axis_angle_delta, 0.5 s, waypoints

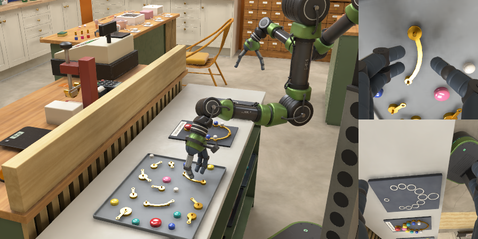R 700 -230 993, -14 22 -97, -84 -54 0, 126, tips 0 -75 146, 12 74 147, -12 74 147. L 194 592 868, 0 0 -100, -26 96 0, 32, tips 0 24 145, 12 -25 147, -12 -25 147. Base. Camera -712 1380 1608, 72 -57 -41, -62 -79 0

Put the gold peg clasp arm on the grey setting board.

right position: 0.0 0.0 0.0; rotation: 0.99 0.08 0.09 0.1
left position: -0.1 0.4 -1.9; rotation: -0.02 0.02 1.00 5.6; gripper: 1.3; thumb: 0.0 -1.5 -0.4; index: 0.0 1.2 -0.3; middle: 0.0 1.2 -0.3
base: 0.0 0.0 0.0
